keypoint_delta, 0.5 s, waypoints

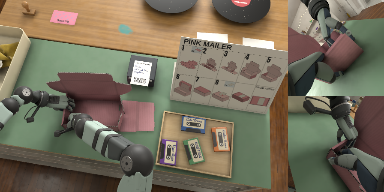R -284 1066 294, -25 91 -34, -26 27 93, 32, tips 31 45 99, 23 90 104, 3 90 105, -14 84 104. L -315 1086 386, 23 97 2, -97 23 -4, 5, tips 13 -28 104, 17 -45 105, 4 -47 105, -11 -48 103. Base. Camera 1100, 1 92 38, 100 -1 0

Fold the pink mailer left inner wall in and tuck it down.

R511487499502495491499500498t501496501i500501500m500500499r500501500 L500516501506499498495501498t500494499i500504498m500503499r500503499 B500500500
